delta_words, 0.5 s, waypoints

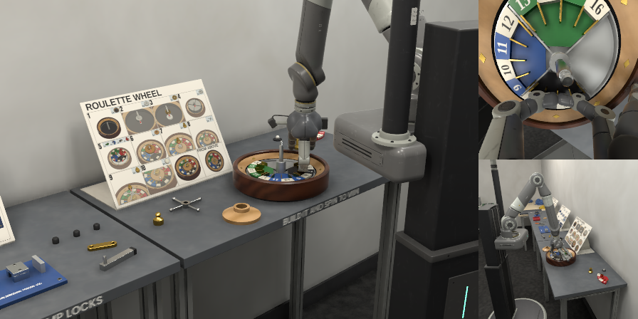R 184 648 1688, 0 100 5, 6 -5 100, 0, tips 0 -11 158, 30 127 155, 0 7 160, -30 127 155. Base. Camera 701, 0 35 94, 100 0 0

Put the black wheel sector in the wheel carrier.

R near 1 open 13t500492500i500498502m500510500r500498502 B500500500
